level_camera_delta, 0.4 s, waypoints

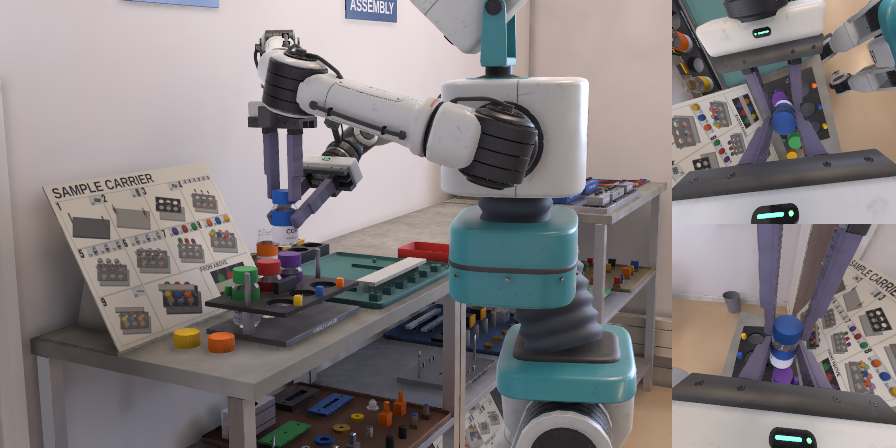R -96 265 1591, -54 50 -67, -78 0 63, 46. L -97 218 1589, 0 100 0, 75 0 -66, 42. Base. Camera 446, 0 17 99, 100 2 0

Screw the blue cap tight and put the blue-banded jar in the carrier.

R501499501500492500490 L501500500500597500490 B500500500
